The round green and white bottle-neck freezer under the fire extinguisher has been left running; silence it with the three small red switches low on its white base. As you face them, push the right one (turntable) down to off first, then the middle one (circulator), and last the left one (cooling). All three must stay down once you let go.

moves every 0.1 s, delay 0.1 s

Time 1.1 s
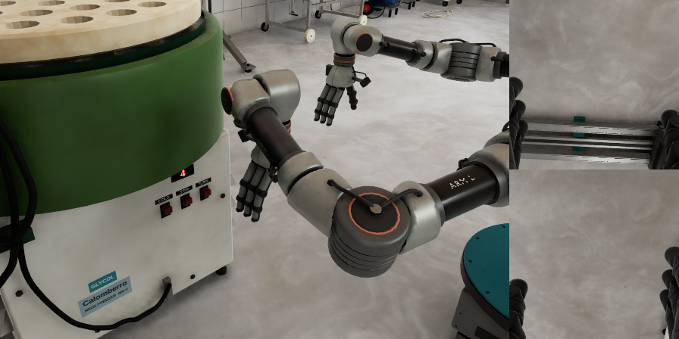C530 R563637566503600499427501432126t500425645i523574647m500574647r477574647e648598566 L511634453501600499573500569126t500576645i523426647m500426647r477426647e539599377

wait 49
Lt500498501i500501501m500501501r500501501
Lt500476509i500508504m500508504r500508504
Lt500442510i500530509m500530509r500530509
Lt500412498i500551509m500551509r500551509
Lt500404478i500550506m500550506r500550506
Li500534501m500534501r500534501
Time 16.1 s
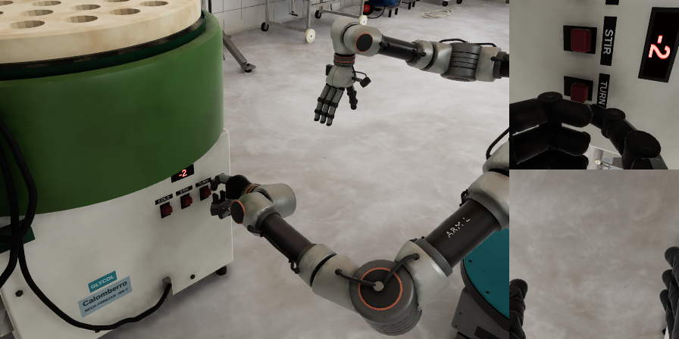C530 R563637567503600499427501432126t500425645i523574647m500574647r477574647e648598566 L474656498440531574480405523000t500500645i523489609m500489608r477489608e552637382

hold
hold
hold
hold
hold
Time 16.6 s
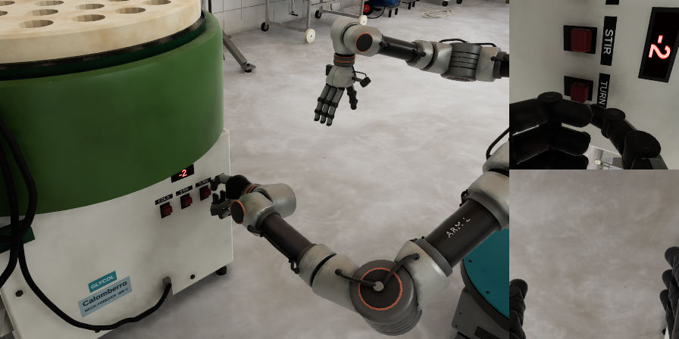C530 R563637566503600499427501432126t500425645i523574647m500574647r477574647e648598566 L474656498440531574480405523000t500500645i523489609m500489608r477489608e552637382

hold
hold
hold
hold
hold
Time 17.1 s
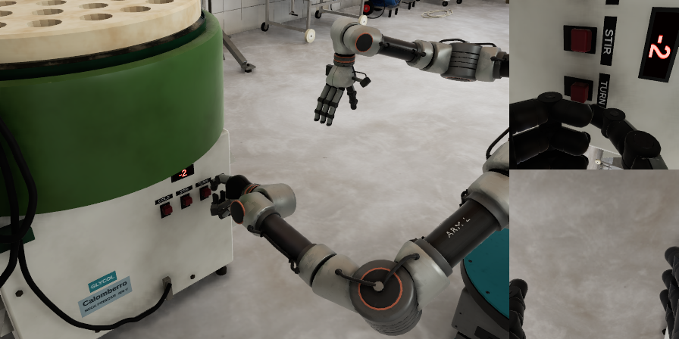C530 R563637566503600499427501432126t500425645i523574647m500574647r477574647e648598566 L474656498440531574480405523000t500500645i523489609m500489608r477489608e552637382

hold
hold
hold
hold
hold
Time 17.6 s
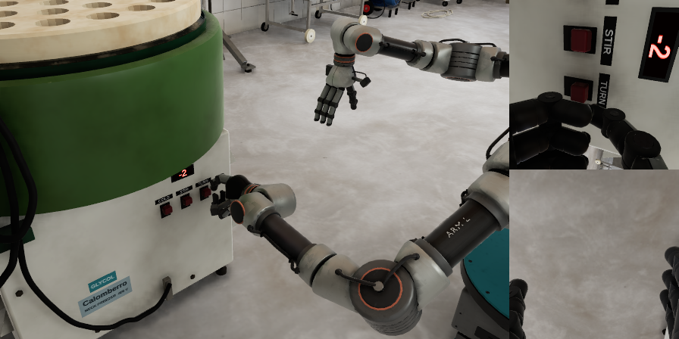C530 R563637566503600499427501432126t500425645i523574647m500574647r477574647e648598566 L474656498440531574480405523000t500500645i523489609m500489608r477489608e552637382

hold
hold
hold
hold
hold
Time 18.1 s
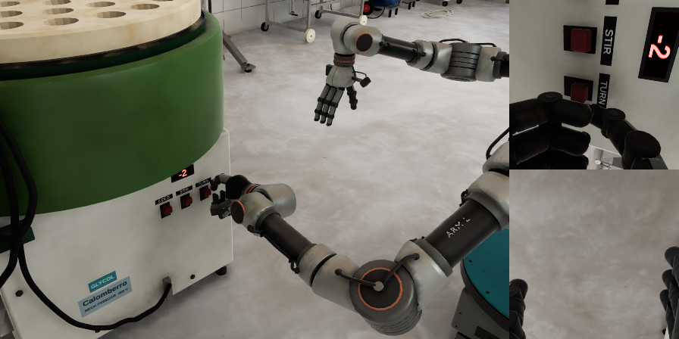C530 R563637566503600499427501432126t500425645i523574647m500574647r477574647e648598566 L474656498440531574480405523000t500500645i523489609m500489608r477489608e552637382

hold
hold
hold
hold
L496500503
